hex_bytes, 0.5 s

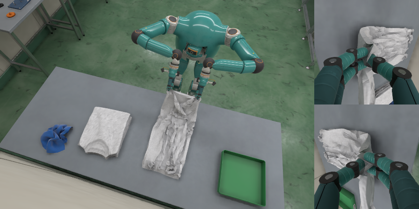R 93 1035 683, -16 82 -55, 23 57 79, 0, tips 0 -10 146, 12 3 147, -12 5 147. L 290 1036 616, -16 82 -55, -23 -57 -79, 0, tips 0 7 146, 12 -6 148, -12 -4 147. Base. Camera 1218, 1 88 47, 100 -1 0

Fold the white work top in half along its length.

8494B5714800800800FFF800800800800800800800800800809B4E725800800800FFF800800800800800800800800800800800800
